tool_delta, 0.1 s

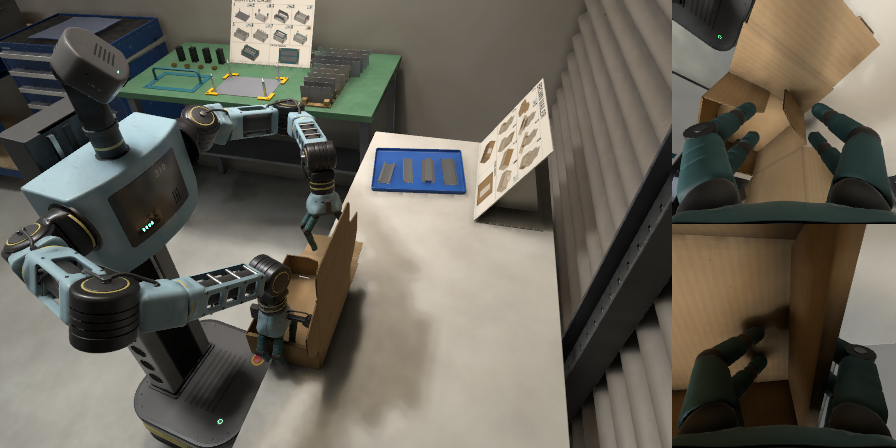R -176 866 545, -3 99 -12, -28 -12 -95, 40, tips 19 -28 131, 19 28 131, -19 28 131, -19 -28 131. L -68 783 802, 1 95 -31, 96 8 28, 57, tips 18 36 131, 19 -37 131, -19 -37 131, -19 37 131. Base. Camera 1687, -4 67 74, 100 6 0

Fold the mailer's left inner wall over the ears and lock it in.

R500500507498500500505t500496501i500500500m500500500r500493501 L507509497509492535501t500500500i500500500m500500500r500500500 B500500500
